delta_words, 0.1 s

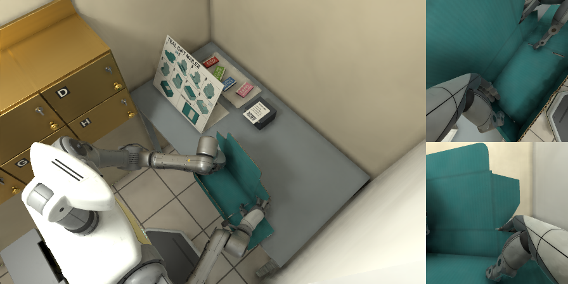R 135 1311 393, -7 67 74, 84 -36 40, 89, tips 12 12 136, 23 111 135, 6 124 134, -13 131 125. L -42 1272 530, -47 88 -6, -83 -46 -32, 34, tips 17 -36 131, 24 -85 137, 6 -88 134, -10 -100 131. Base. Camera 2146, -2 89 46, 100 2 0

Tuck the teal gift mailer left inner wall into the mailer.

R down 13 near 3 tipnear 1 ccw 1 tipright 2 open 14t496471495i501502499m500499500r500501500 L right 6 down 1 near 4 ccw 1 tipright 9 close 31t501482494i500519495m500518498r498513500 B500500500
